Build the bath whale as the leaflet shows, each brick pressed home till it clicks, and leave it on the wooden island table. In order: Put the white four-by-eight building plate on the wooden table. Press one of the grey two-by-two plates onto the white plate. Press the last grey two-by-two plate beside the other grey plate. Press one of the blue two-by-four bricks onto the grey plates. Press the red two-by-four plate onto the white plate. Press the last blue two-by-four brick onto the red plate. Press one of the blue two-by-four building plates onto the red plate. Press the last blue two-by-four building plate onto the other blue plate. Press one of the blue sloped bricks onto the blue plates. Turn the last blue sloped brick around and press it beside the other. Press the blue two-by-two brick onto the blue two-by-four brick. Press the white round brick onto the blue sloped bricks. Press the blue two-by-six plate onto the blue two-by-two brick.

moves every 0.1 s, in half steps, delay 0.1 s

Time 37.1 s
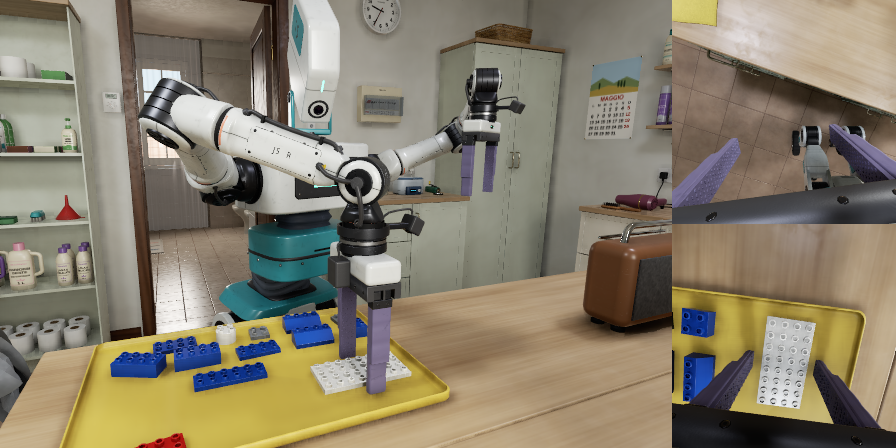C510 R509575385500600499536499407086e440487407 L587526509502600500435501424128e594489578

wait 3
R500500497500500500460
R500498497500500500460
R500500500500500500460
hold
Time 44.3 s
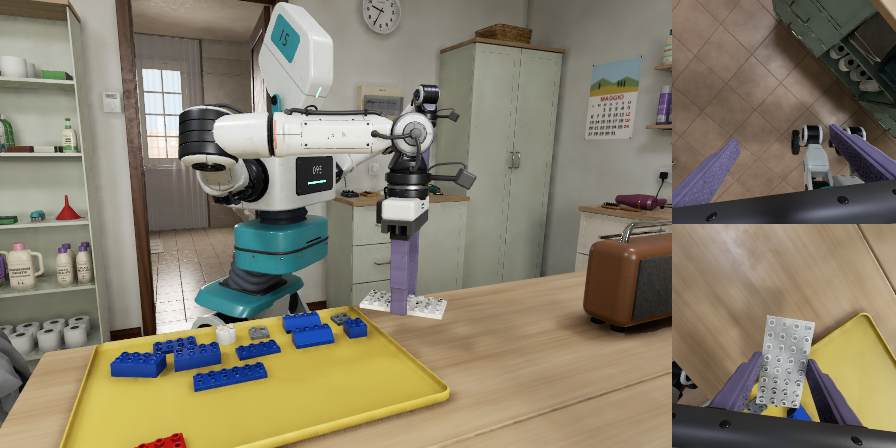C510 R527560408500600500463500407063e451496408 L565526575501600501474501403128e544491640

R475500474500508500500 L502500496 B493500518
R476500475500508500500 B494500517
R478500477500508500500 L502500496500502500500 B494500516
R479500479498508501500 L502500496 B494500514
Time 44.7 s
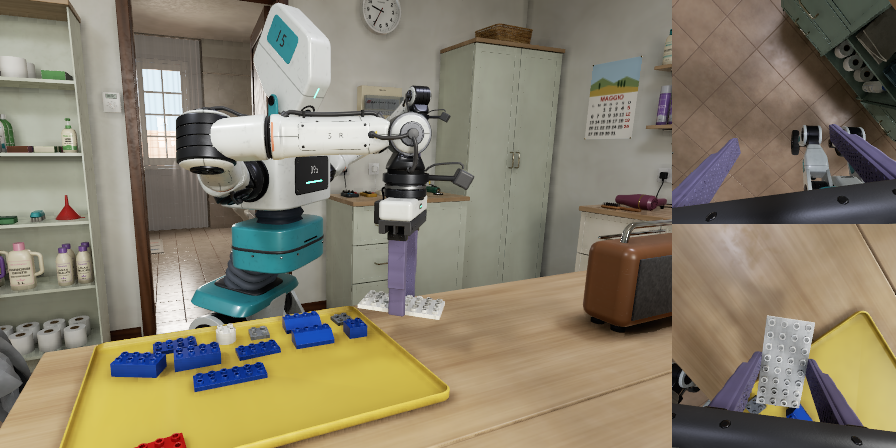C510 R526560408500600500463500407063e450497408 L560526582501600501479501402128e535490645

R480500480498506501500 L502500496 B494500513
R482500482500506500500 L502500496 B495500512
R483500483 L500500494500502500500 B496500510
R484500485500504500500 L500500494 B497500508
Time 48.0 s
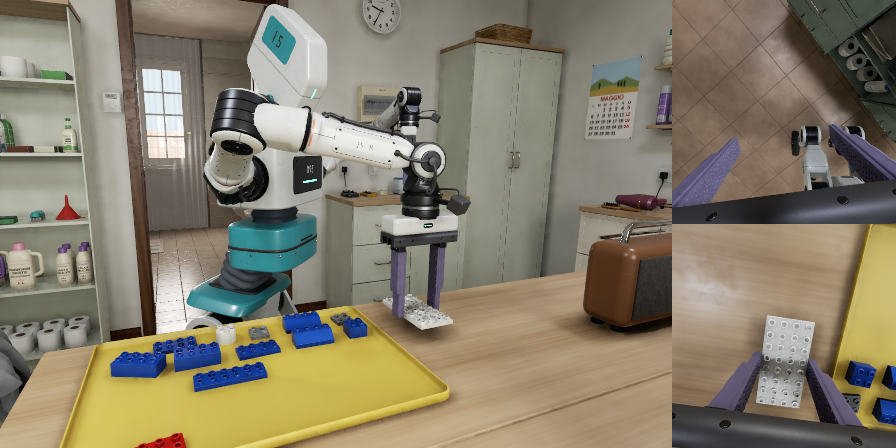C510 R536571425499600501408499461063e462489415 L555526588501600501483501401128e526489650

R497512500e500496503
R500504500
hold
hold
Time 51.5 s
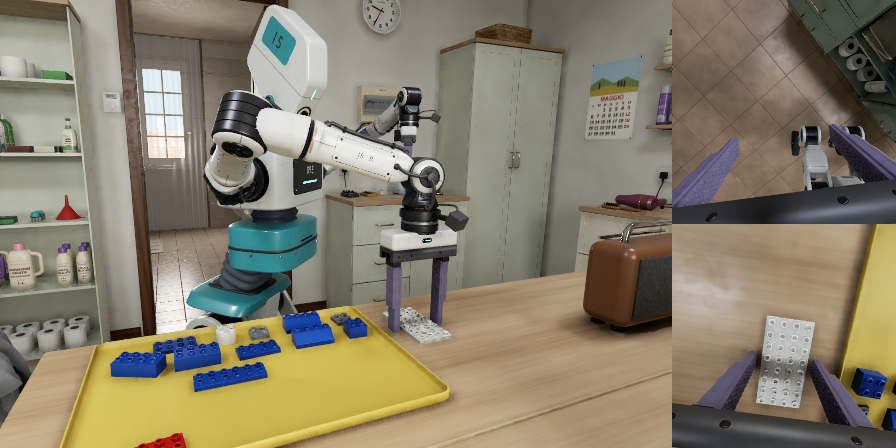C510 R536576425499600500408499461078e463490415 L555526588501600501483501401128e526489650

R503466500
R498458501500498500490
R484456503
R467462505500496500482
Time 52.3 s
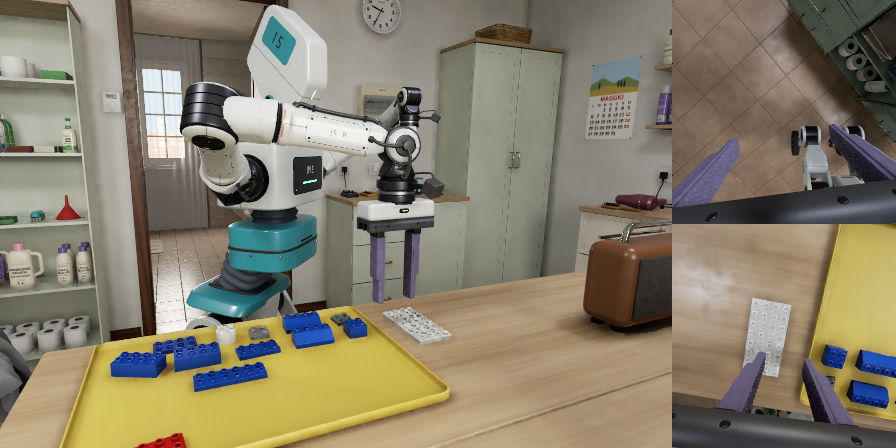C510 R524564426500600500409500458053e451487413 L555526588501600501483501401128e526489650

R439500505498496501500
R439500505501496502493
R442502503e447540487
R447504503501498502496
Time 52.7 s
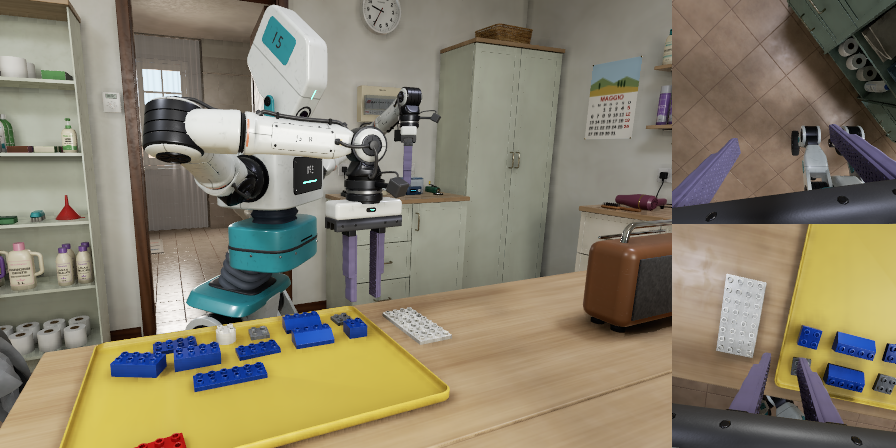C510 R510564427500600500411500455038e438492410 L555526588501600501483501401128e526489650

R460510503
R473516502498498501500
R486518502
R497516500
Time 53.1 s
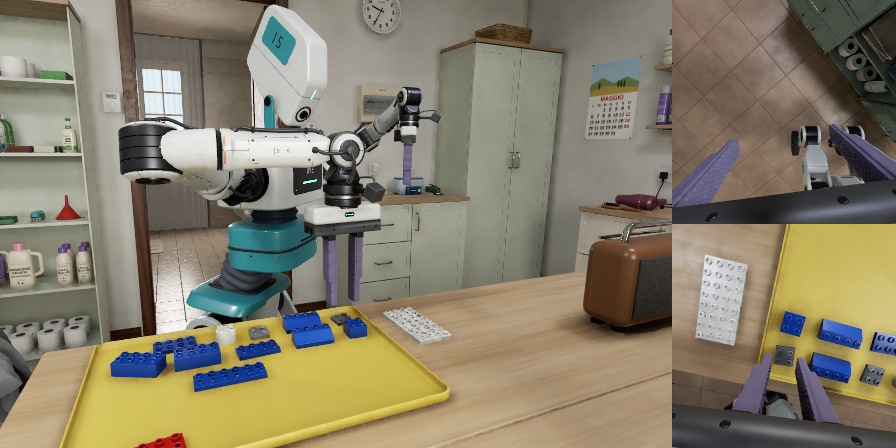C510 R502566427500600500411500454034e429500408 L555526588501600501483501401128e526489650

R500508500
R500502500
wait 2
R500502500
R501506502
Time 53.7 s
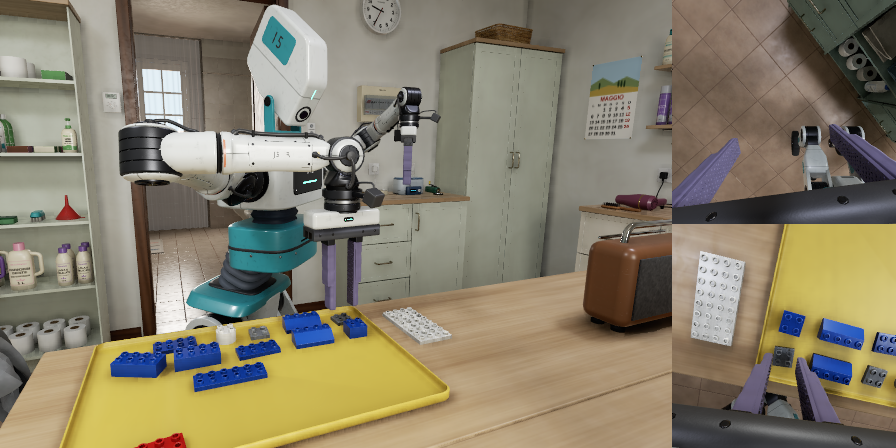C510 R502568427500600500411499454034e429501408 L555526588501600501483501401128e526489650

R503510500501498502500
R503510500
R502508499
R500510500
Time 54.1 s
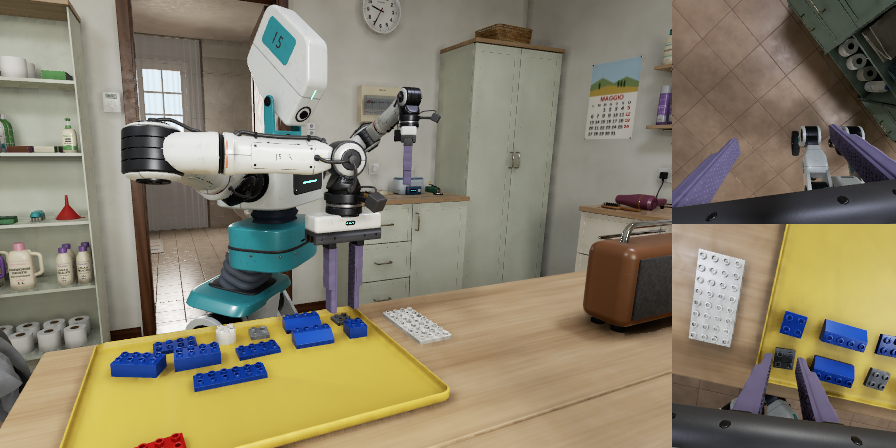C510 R503569428499600500411499453034e430501408 L555526588501600501483501401128e526489650

R500510500
R498510501
R498510501
R500508500
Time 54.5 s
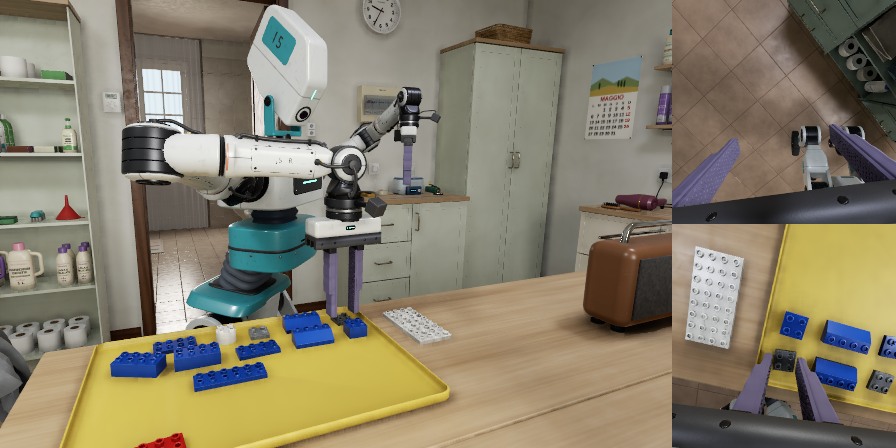C510 R503572428499600500412499453034e430501408 L555526588501600501483501401128e526489650

R502506499
R500504500
R500502500
R500502500
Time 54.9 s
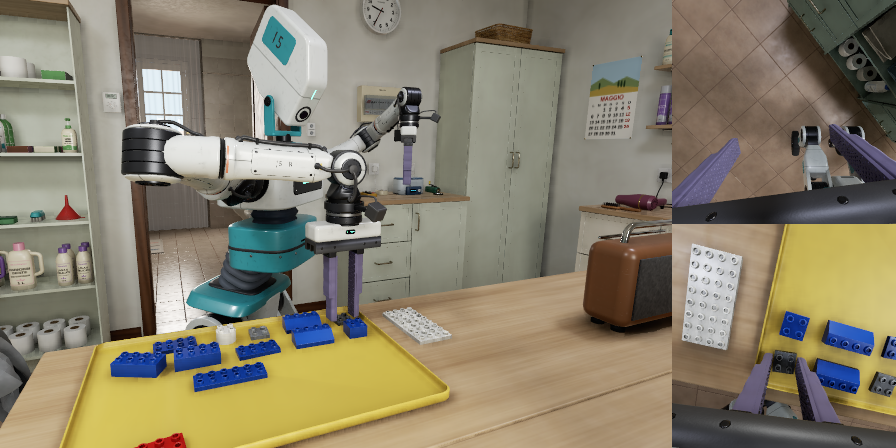C510 R503573428499600500412499453034e430501408 L555526588501600501483501401128e526489650

hold
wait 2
R500498500500500500492
hold
hold
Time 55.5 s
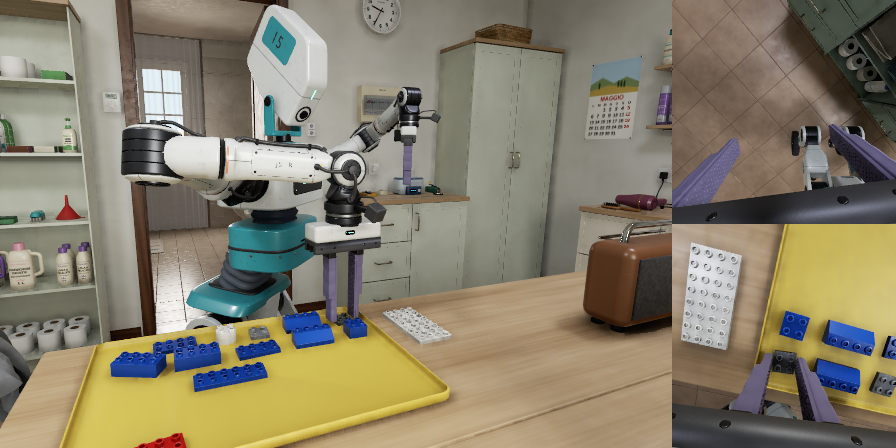C510 R503574428499600500412499453034e430501408 L555526588501600501483501401128e526489650

hold
R500500500500500500492
hold
R500500500500500500492
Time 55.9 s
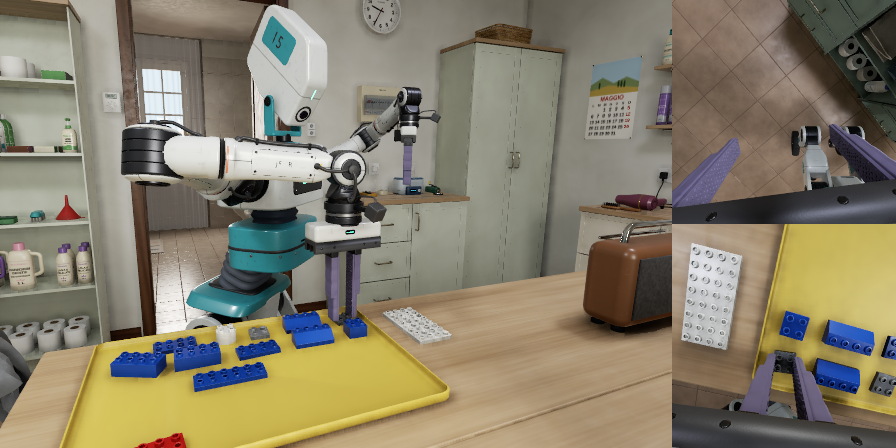C510 R503573428499600500412499453025e430501408 L555526588501600501483501401128e526489650

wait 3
R500486500
R500470500
R504456499
R511448498500502500500
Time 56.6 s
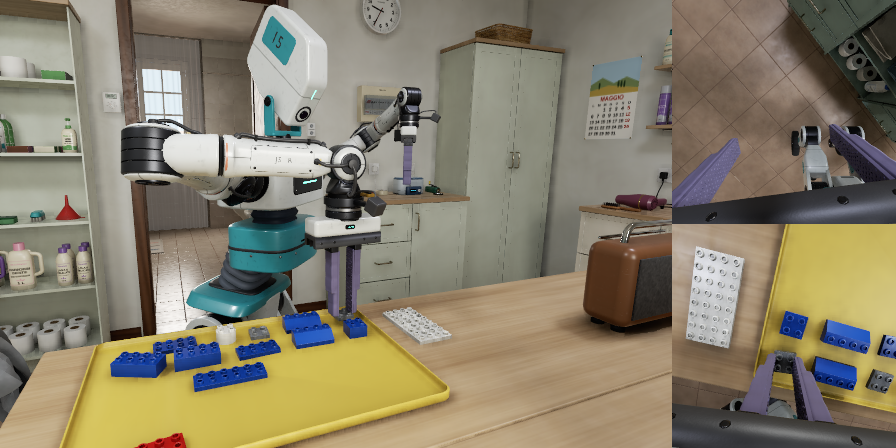C510 R503571428499600500412499453025e430501408 L555526588501600501483501401128e526489650

R534458500e532464507
R558474497500504500500
R571490497500504500500
R577496495499504498500
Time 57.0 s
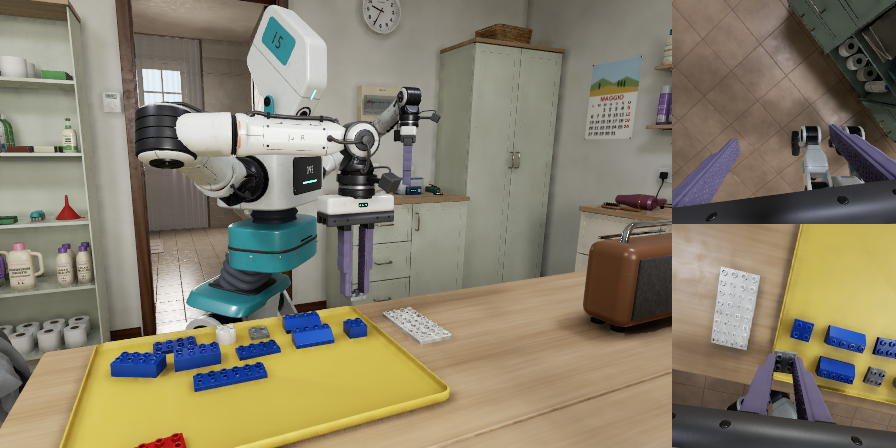C510 R508562427499600500411499454025e437493410 L555526588501600501483501401128e526489650

R577500495500504497500
R577500495500504497500
R576500493
R574502494499502498500
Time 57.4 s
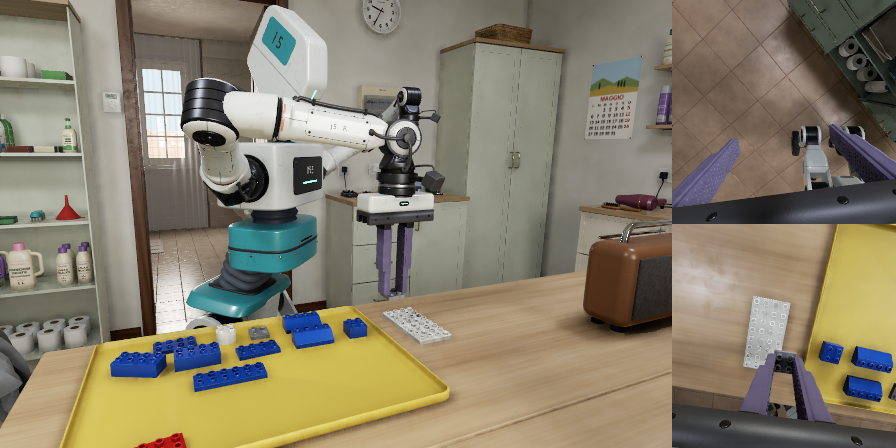C510 R527561426499600500409499458025e453485414 L555526588501600501483501401128e526489650

R569508494499504498500e564504519
R560516493499504498500
R537526494
R514534498500502497500
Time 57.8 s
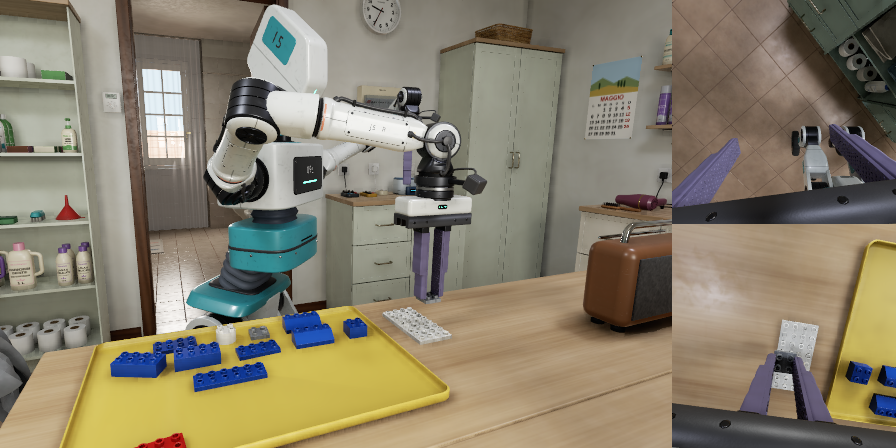C510 R542563425498600500408499460025e468485419 L555526588501600501483501401128e526489650

R503532500
R500524500
R500514500
hold
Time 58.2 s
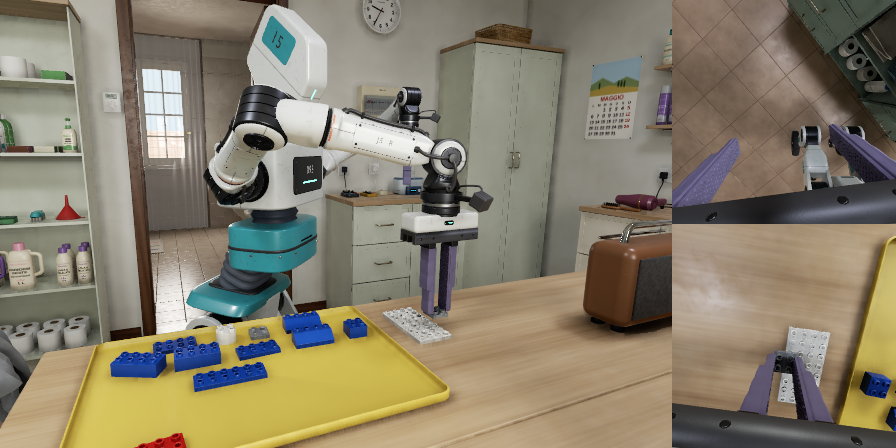C510 R544569425500600500408500461025e470487419 L555526588501600501483501401128e526489650

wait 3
R500500500
R502502499
R502506499
R502506499
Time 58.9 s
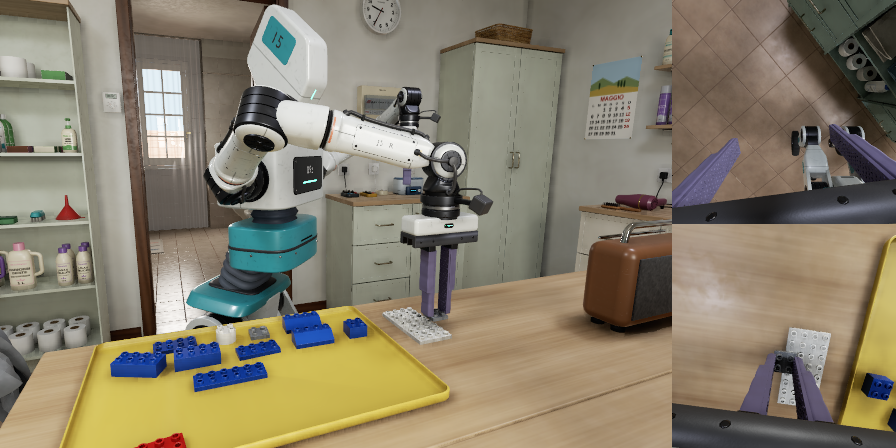C510 R545570424500600500408500461025e470487419 L555526588501600501483501401128e526489650

R500504497
R499504498
hold
R500502500
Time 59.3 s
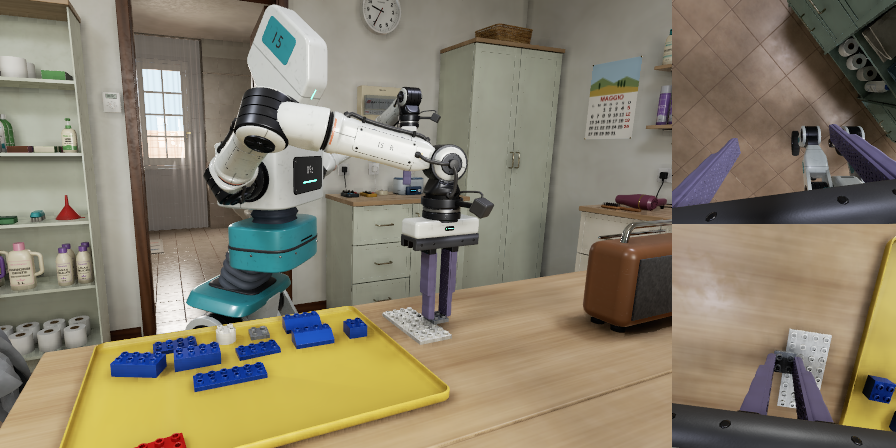C510 R545571424500600500408500461025e471488419 L555526588501600501483501401128e526489650

hold
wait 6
R498502501
hold
hold
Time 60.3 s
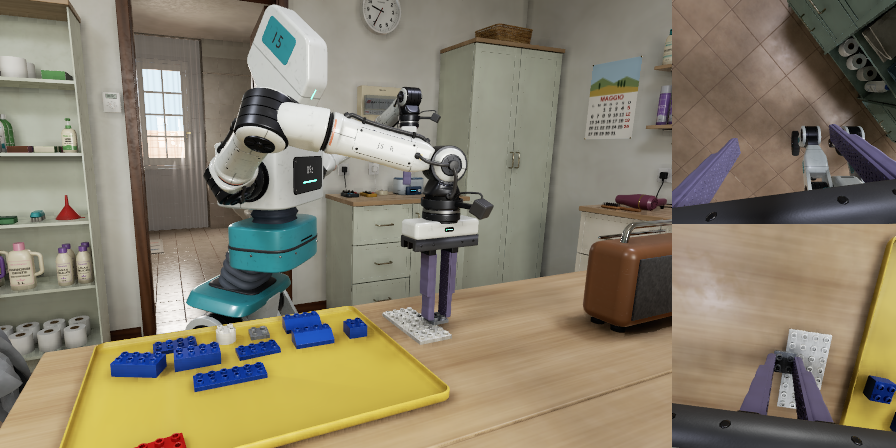C510 R545571424500600500408500461025e471488419 L555526588501600501483501401128e526489650

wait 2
R500502500
hold
R500502500
R500502500
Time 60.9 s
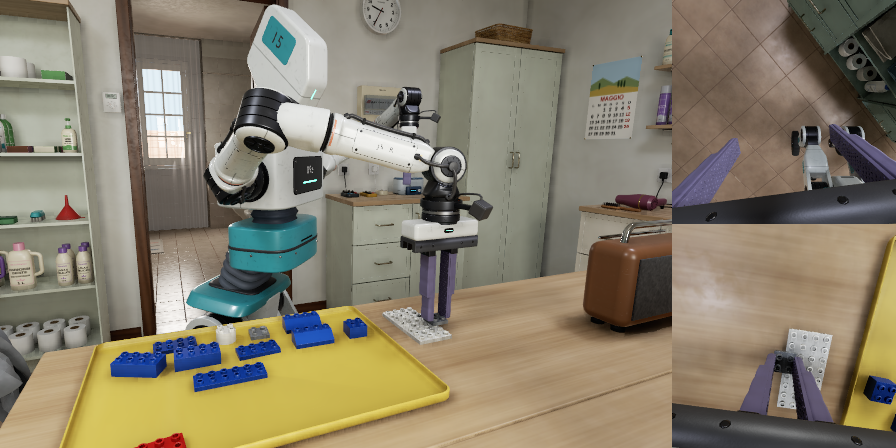C510 R544572424500600500408500461025e471488419 L555526588501600501483501401128e526489650

hold
R500502500
hold
R500502500
hold
R500504500
hold
hold
R500506500
hold
hold
R499506498
R499508498
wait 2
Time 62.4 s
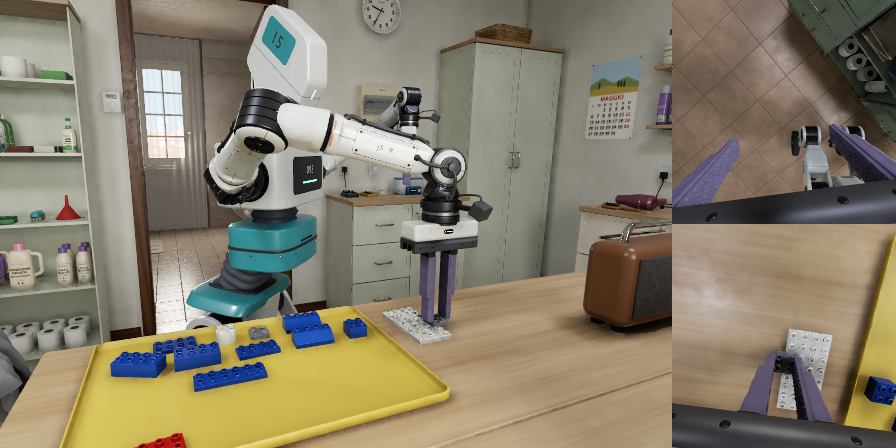C510 R544572424500600500408500461025e471488419 L555526588501600501483501401128e526489650

R499508498
hold
R500508500
hold
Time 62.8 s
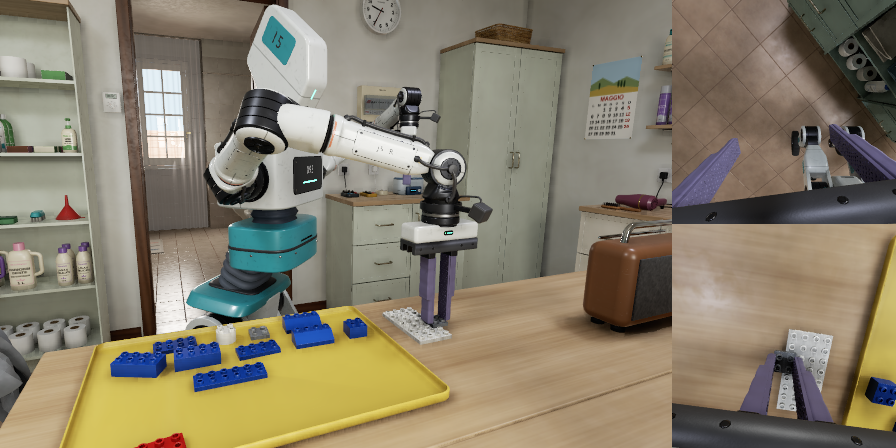C510 R544573424500600500408500461025e471488419 L555526588501600501483501401128e526489650

hold
R499504498
R499502498500502500514
R500502500500502500511
R500502500
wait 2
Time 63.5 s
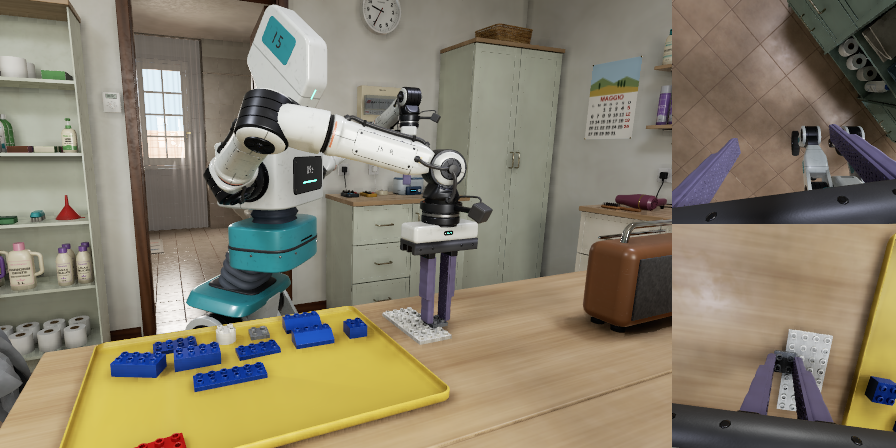C510 R544573424500600500408500462025e471488419 L555526588501600501483501401128e526489650

hold
hold
hold
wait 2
R502486499
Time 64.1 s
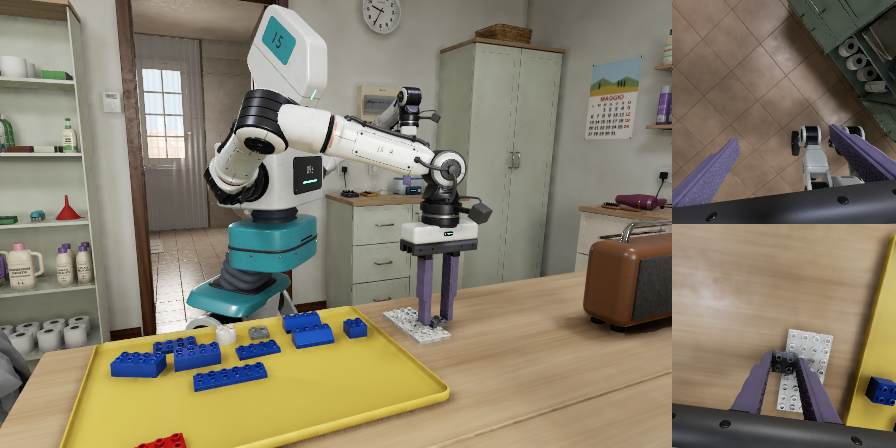C510 R544573424500600500408500462036e471488419 L555526588501600501483501401128e526489650

R502470499
R496456498
R487448498
R462460496
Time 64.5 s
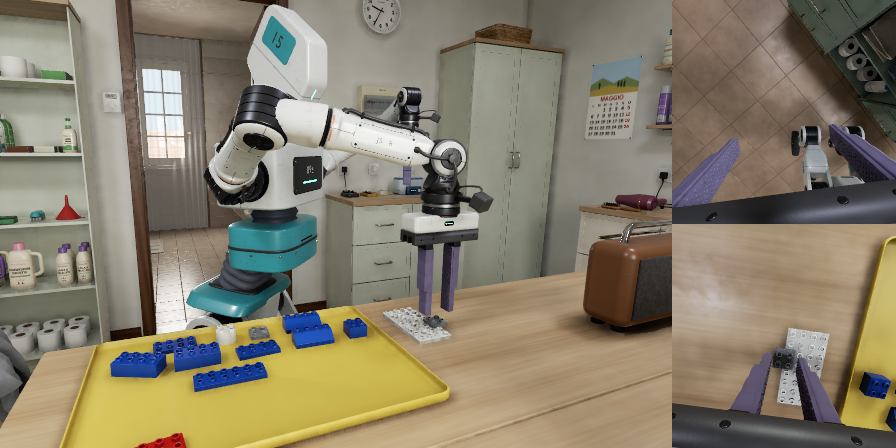C510 R544569424500600500408500462036e470486419 L555526588501600501483501401128e526489650

R439478494
R428492490501502502500
R424498488
R424498488
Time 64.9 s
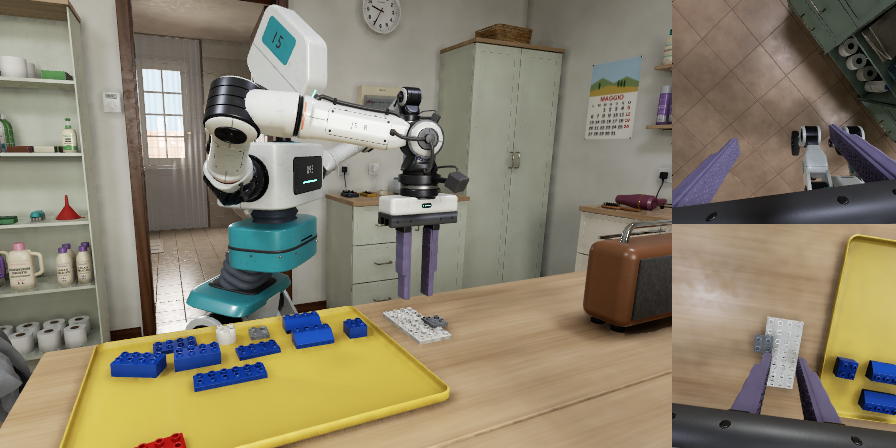C510 R533561422500600500407500462036e457484415 L555526588501600501483501401128e526489650

R426498487498502501500e428530477
R426498487
R426500490501502502500
R426500490
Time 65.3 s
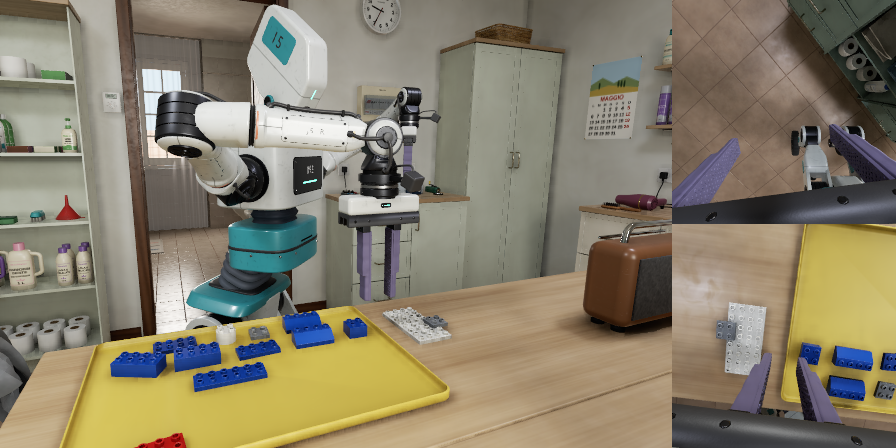C510 R516561420500600500407500463036e440491410 L555526588501600501483501401128e526489650

R426498490500502503503
R424498488
R423500487500502503500
R421502488
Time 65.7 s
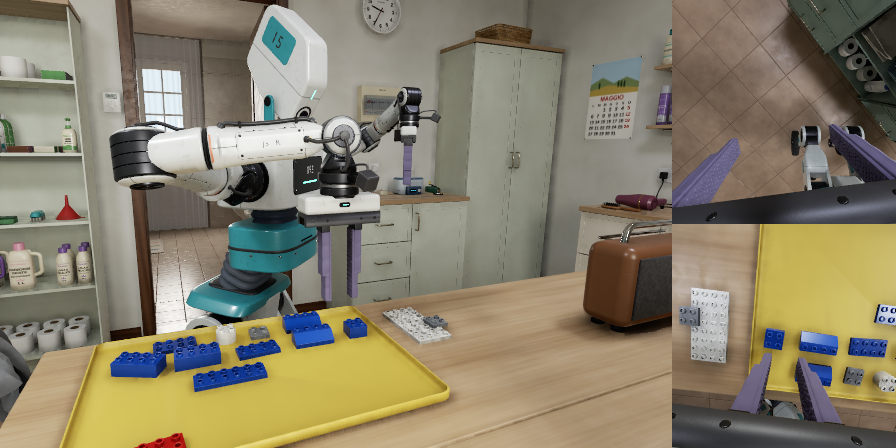C510 R499560418500600500407500464036e424505408 L555526588501600501483501401128e526489650

R426500490500502503496
R440500491e466566513
R452502491e466524513
R458502491500502503506e462502514
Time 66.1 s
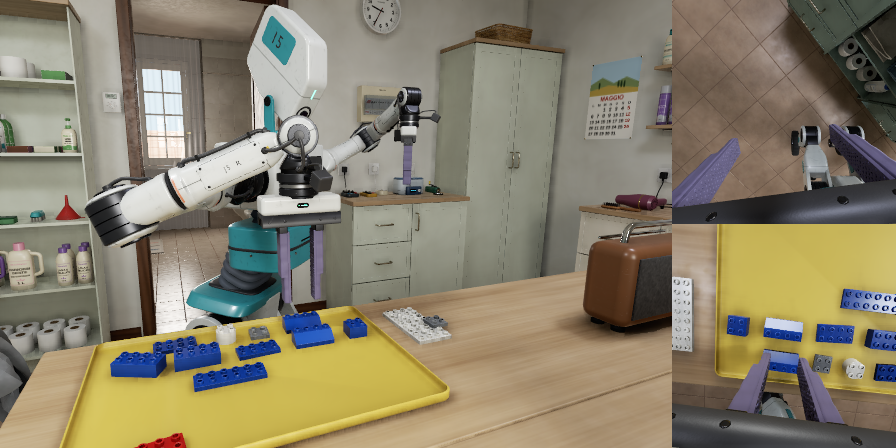C510 R484560415501600500406501466039e415526410 L555526588501600501483501401128e526489650

R455502491e456500516
R444504490e447504524
R444512490e448510529
R462522493
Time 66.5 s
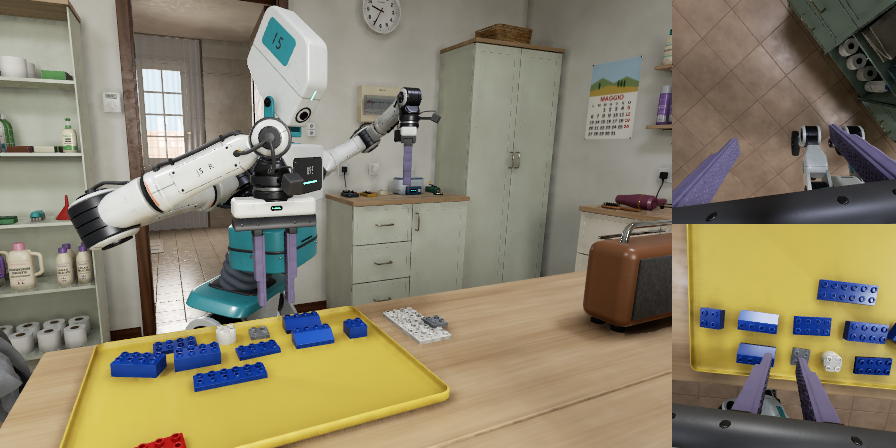C510 R473561414500600500406500466035e404527414 L555526588501600501483501401128e526490650

R480530498e480522514
R493526498
R499518498
hold
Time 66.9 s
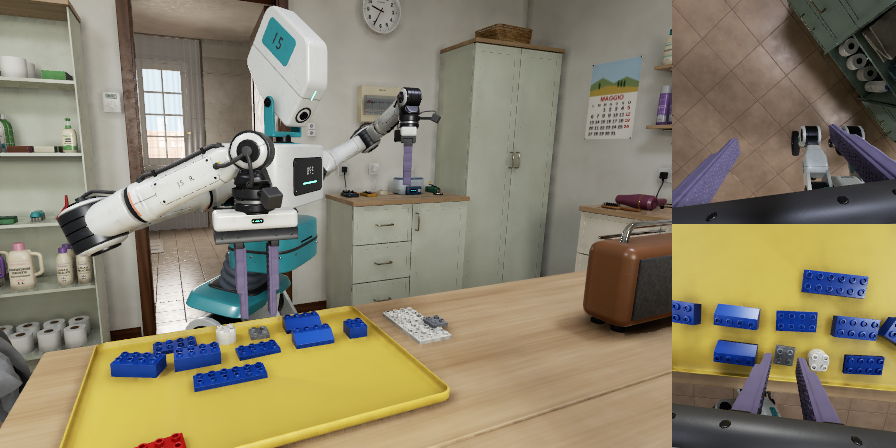C510 R467567413500600500406500466035e398531418 L555526588501600501483501401128e526490650

hold
R500500500
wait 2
R500502500500502500500
R500506500
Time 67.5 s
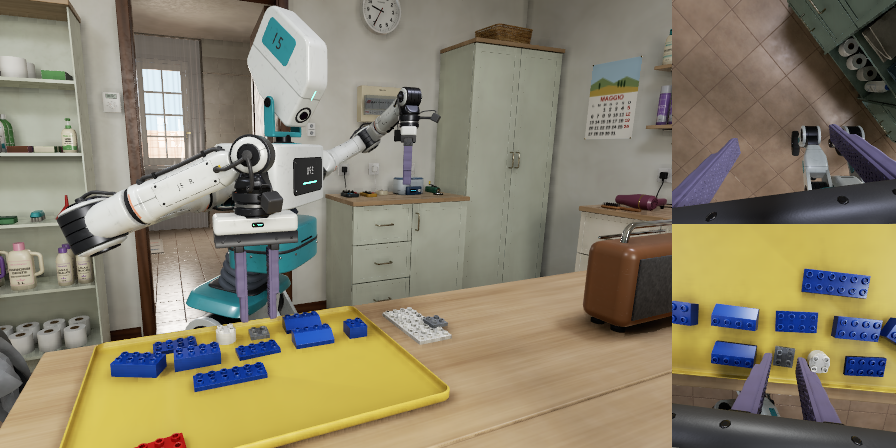C510 R467568412500600500406500467035e398531418 L555526588501600501483501401128e526490650

R500508500
R501510502
R501510502
R500510500
